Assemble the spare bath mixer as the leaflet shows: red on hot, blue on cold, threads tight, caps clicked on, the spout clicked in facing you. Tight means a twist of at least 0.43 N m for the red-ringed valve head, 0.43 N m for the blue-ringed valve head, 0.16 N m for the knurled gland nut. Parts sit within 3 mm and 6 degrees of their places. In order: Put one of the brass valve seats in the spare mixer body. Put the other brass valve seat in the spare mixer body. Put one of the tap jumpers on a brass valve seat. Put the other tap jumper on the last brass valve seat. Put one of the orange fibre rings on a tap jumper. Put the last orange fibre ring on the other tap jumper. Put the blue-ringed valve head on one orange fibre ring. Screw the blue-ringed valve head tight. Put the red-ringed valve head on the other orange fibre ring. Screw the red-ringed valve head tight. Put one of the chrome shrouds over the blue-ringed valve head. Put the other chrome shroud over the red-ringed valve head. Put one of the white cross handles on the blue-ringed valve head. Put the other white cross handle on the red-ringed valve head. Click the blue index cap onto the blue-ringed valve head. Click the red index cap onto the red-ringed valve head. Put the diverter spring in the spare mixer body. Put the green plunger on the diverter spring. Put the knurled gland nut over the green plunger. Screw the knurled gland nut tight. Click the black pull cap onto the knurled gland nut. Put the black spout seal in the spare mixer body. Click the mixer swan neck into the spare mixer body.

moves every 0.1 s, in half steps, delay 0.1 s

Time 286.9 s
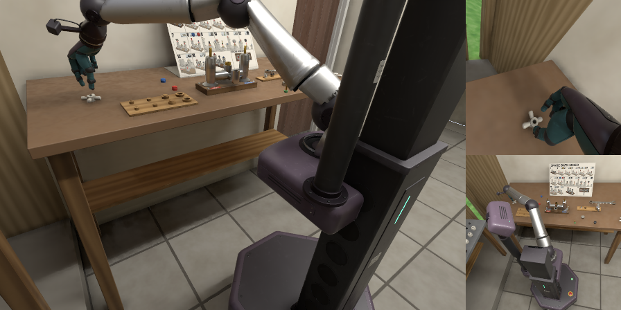C532 R390564447500600500417500555019t515523625i515571625m506544574r490540566l479539560e504504432

R506536507
R505540503
R504538501
R504530499
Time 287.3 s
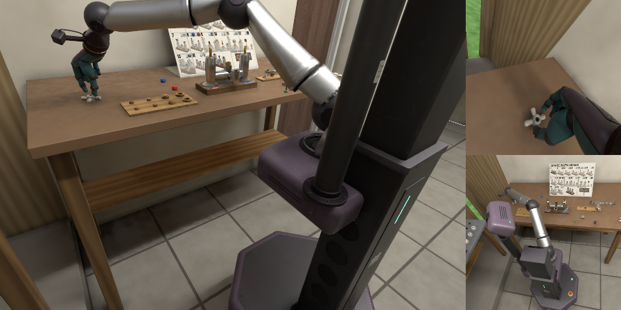C532 R391569448500600500417500555019t515523625i515571625m506544574r490540566l479539560e504505433

R502522500
hold
R502504500
hold
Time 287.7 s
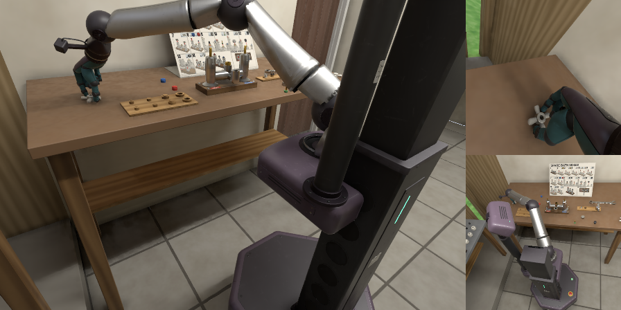C532 R391573448500600500417500555019t515523625i515571625m506544574r490540566l479539560e504506433

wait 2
Rt500507500i500495500
hold
Rt500507500i500495500
Rt500506499i500495500
